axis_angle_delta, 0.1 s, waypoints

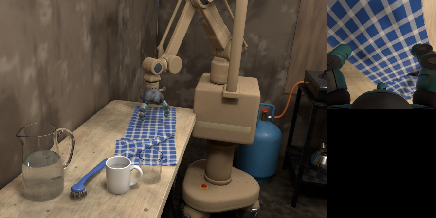R 330 414 73, 0 1 -100, -65 76 0, 116, tips 0 -68 119, 59 34 120, -59 34 120. Camera -14 1713 592, 20 -91 -35, -97 -23 4

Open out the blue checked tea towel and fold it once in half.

position: 0.3 -0.5 -4.3; rotation: -0.80 -0.13 0.59 0.6; gripper: 11.6; thumb: 0.0 0.0 0.0; index: 0.0 0.0 -0.1; middle: 0.0 0.0 -0.1
